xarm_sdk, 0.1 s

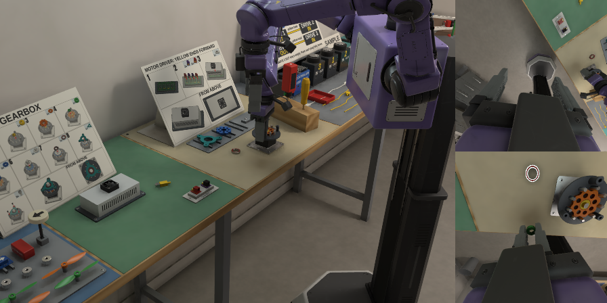R 412 -83 97, 0 0 -100, -45 -89 0, 19. L 481 252 373, 0 0 -100, 0 -100 0, 94. Base. Camera 607 1484 895, -5 -88 -48, -100 4 2
right.set_servo_cartesian([412.0, -83.2, 97.3, -179.8, 0.0, -26.9])
right.set_gripper_position(172)
left.set_servo_cartesian([480.6, 251.7, 373.4, 179.9, 0.0, 0.0])
left.set_gripper_position(850)
base.move(0.0, 0.0, 0.0)

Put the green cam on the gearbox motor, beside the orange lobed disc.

right.set_servo_cartesian([397.7, -135.3, 118.5, -180.0, -0.1, -8.1])
right.set_gripper_position(0)
left.set_servo_cartesian([480.4, 250.8, 373.6, 180.0, 0.0, 0.0])
